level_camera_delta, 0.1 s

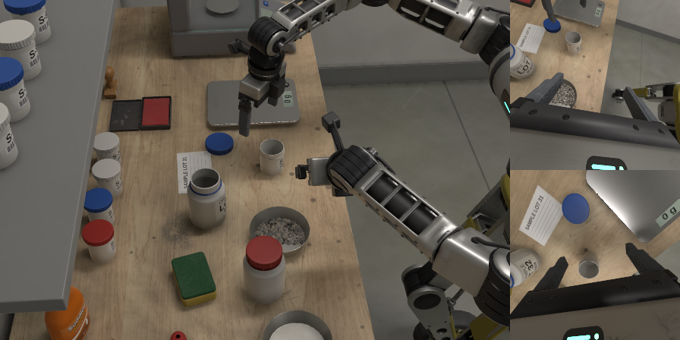R 3 945 1119, -8 99 6, 52 -1 85, 107. L 136 886 890, -7 71 71, 100 0 9, 110. Camera 1959, 0 71 71, 100 1 0

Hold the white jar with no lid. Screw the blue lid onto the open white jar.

R459522509501512503500 L461517509518464505500
